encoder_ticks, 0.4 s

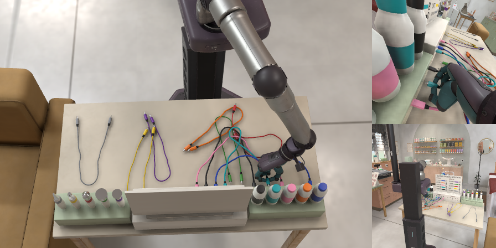R joints -11 91 23 71 96 -66 13, 549 87 830, 36 -8 -93, -22 -98 0, 1, tips 16 35 106, 19 56 108, 6 45 63, -10 43 55, -22 42 50. Torso joints 914. Base. Camera 1097 -319 2581, -44 8 -90, 22 98 -1
1918,3079,2307,2861,3145,1302,2198,1,16,35,106,19,56,108,6,45,63,-10,43,55,-22,42,50,914,0,0,2048

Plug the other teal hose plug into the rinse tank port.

1922,3080,2314,2837,3160,1289,2178,0,21,56,93,23,37,94,6,45,62,-11,43,55,-22,42,50,914,0,0,2048
